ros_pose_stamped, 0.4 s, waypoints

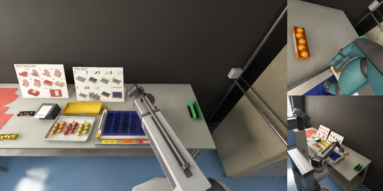R 645 159 111, -1 0 -100, 55 -83 0, 32, tips 15 24 122, 24 71 123, 6 71 123, -9 31 78, -19 32 70. Base. Head 1 46. Camera 34 174 832, 70 2 -72, 3 -100 0
pose: {position: {x: 0.6449, y: 0.1587, z: 0.1112}, orientation: {x: -0.957, y: -0.290, z: 0.004, w: 0.001}}
gripper: {position: 0.0320}
thumb: {thumb_x: 0.0148, thumb_y: 0.0239, thumb_z: 0.1220}
index: {index_x: 0.0236, index_y: 0.0712, index_z: 0.1232}
middle: {middle_x: 0.0063, middle_y: 0.0707, middle_z: 0.1228}
ring: {ring_x: -0.0089, ring_y: 0.0310, ring_z: 0.0780}
little: {little_x: -0.0186, little_y: 0.0318, little_z: 0.0703}
base: {forward: 0.0000, left: 0.0000, turn_left: 0.000}
head: {pan: 0.025, tilt: 0.800}

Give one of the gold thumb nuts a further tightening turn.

pose: {position: {x: 0.6426, y: 0.2103, z: 0.1112}, orientation: {x: -0.872, y: -0.490, z: 0.000, w: 0.002}}
gripper: {position: 0.0322}
thumb: {thumb_x: 0.0150, thumb_y: 0.0245, thumb_z: 0.1216}
index: {index_x: 0.0237, index_y: 0.0710, index_z: 0.1234}
middle: {middle_x: 0.0063, middle_y: 0.0705, middle_z: 0.1228}
ring: {ring_x: -0.0091, ring_y: 0.0314, ring_z: 0.0784}
little: {little_x: -0.0178, little_y: 0.0322, little_z: 0.0705}
base: {forward: -0.0001, left: -0.0001, turn_left: 0.000}
head: {pan: 0.027, tilt: 0.800}
